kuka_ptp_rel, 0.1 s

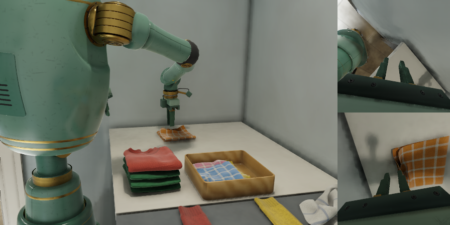R joints 79 21 -104 63 105 -77 -69, 552 -156 843, 3 0 -100, -68 -73 -3, 22. L joints 11 3 -34 121 49 -141 -21, 374 88 887, 30 0 -95, 91 -30 29, 30. Torso joints 378. Base. Camera -654 -786 1222, 86 46 -24, 47 -88 1

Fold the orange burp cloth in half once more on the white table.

R: PTP_REL {A1 1.10, A2 0.15, A3 -1.28, A4 0.85, A5 0.71, A6 0.26, A7 3.43}
